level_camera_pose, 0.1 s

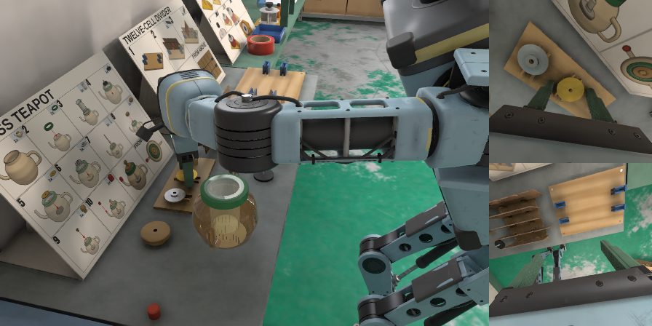R 118 336 1176, 0 100 0, 23 0 97, 110. L -137 585 784, 0 100 0, -29 0 96, 63. Base. Camera 1409, 0 58 82, 100 0 0
R530584544500600500523500597110 L466646446500600500471500596063 B500500500

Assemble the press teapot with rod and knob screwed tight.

L466646446500600500471500596045
